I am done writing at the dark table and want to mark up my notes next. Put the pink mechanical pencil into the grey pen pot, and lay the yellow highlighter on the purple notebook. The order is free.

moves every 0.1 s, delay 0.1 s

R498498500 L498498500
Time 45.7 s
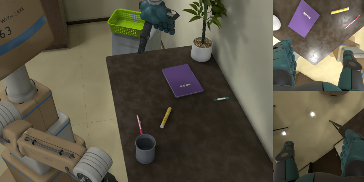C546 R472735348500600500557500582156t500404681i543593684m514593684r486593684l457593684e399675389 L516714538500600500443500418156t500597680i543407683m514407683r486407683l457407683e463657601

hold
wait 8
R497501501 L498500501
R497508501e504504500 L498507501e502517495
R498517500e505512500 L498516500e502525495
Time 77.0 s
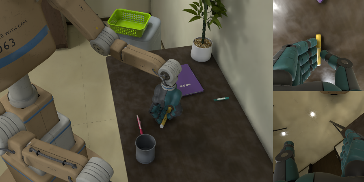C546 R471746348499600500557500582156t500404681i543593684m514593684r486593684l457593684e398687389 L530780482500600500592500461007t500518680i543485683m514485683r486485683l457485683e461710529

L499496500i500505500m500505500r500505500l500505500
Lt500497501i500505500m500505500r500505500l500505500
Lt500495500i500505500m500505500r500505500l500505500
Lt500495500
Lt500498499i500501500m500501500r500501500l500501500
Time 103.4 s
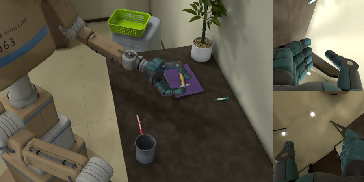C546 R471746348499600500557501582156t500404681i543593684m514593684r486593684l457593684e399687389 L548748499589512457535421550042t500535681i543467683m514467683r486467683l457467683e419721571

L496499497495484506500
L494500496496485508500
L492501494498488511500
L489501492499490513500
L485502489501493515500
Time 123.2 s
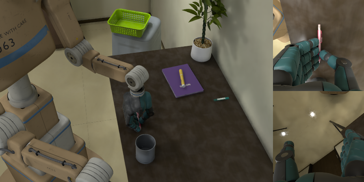C546 R471746348499600500557500582156t500404681i543593684m514593684r486593684l457593684e399687389 L498782477501600500598499518000t500516680i543491683m514491683r486491683l457491683e432724527

L490501525
L490501525
L489502525
L489502525
L489503527
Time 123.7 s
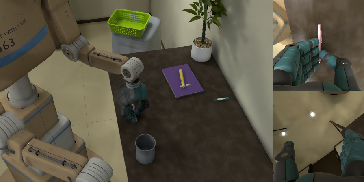C546 R471746348499600500557500582156t500404681i543593684m514593684r486593684l457593684e399687389 L493782489501600499598499518000t500516680i543491683m514491683r486491683l457491683e426726537

L489503526
L488502525
L488502525
L488502525
L488502525
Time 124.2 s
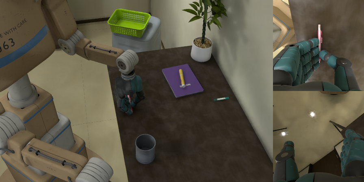C546 R471746348499600500557500582156t500404681i543593684m514593684r486593684l457593684e399687389 L488782502501600499598499518000t500516680i543491683m514491683r486491683l457491683e421726549

L488502524
L488502524
L487502524
L488502524
L489501523
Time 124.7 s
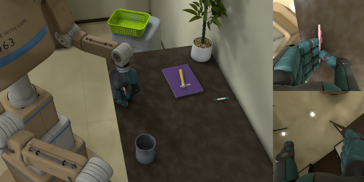C546 R471746348499600500557500582156t500404681i543593684m514593684r486593684l457593684e399687389 L482782513501600499598499518000t500516680i543491683m514491683r486491683l457491683e415724561

L489502523
L488502522
L487501522
L487501522
L488501520
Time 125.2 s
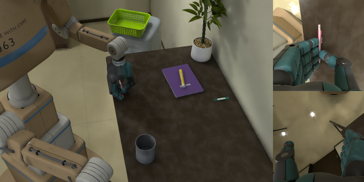C546 R471746348499600500557500582156t500404681i543593684m514593684r486593684l457593684e399686389 L477782524501600500598499518000t500516680i543491683m514491683r486491683l457491683e410720574

L489501518
L489501517
L490501516
L491501514
L492501513
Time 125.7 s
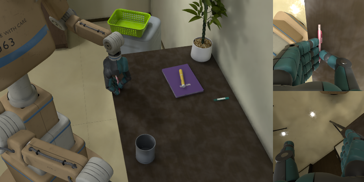C546 R471746348499600500557500582156t500404681i543593684m514593684r486593684l457593684e399686389 L472782533501600499598499518000t500516680i543491683m514491683r486491683l457491683e406715584

L493501511
L493501510
L494501508
L495501507
L496501505
